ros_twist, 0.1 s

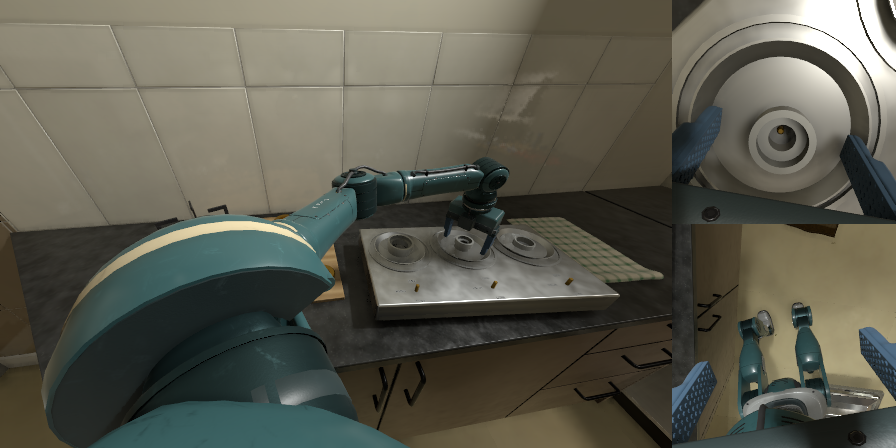R 403 -107 479, 0 0 -100, 0 -100 0, 110. L 630 323 102, 19 4 -98, 18 -98 0, 92. Base. Head 60 34. Camera 73 77 494, 41 72 -56, 87 -50 0

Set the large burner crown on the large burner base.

right_twist: {linear: {x: 0.000, y: 0.000, z: 0.000}, angular: {x: 0.00, y: 0.00, z: 0.00}}
right_gripper: {position: 0.110}
left_twist: {linear: {x: 0.000, y: 0.000, z: 0.050}, angular: {x: 0.00, y: 0.00, z: 0.00}}
left_gripper: {position: 0.092}
cmd_vel: {linear: {x: 0.000, y: 0.000}, angular: {z: 0.00}}
head: {pan: 0.00, tilt: 0.00}
